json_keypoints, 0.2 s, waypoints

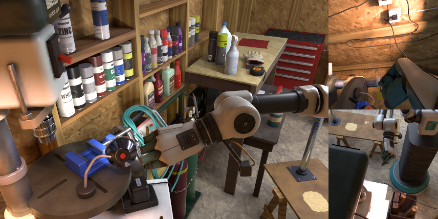R 601 -396 181, 57 -49 -66, 80 53 29, 0, tips 21 44 80, 17 47 124, 6 43 74, -10 40 66, -22 38 60. Camera 677 54 590, -21 -83 -51, -97 26 -1
{"arm": {"points": [533.2, -337.5, 260.4, 593.1, -401.6, 178.0, 609.0, -391.0, 183.7], "thumb": [20.8, 44.1, 80.2], "index": [17.4, 46.7, 124.2], "middle": [5.8, 43.5, 74.4], "ring": [-9.7, 40.0, 66.3], "little": [-22.4, 38.4, 60.2]}}

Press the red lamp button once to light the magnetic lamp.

{"arm": {"points": [531.9, -336.0, 261.4, 591.7, -399.9, 178.6, 607.6, -389.3, 184.4], "thumb": [20.7, 44.1, 80.1], "index": [17.0, 47.6, 124.8], "middle": [6.0, 43.5, 74.6], "ring": [-9.7, 40.0, 66.2], "little": [-22.8, 38.4, 61.0]}}
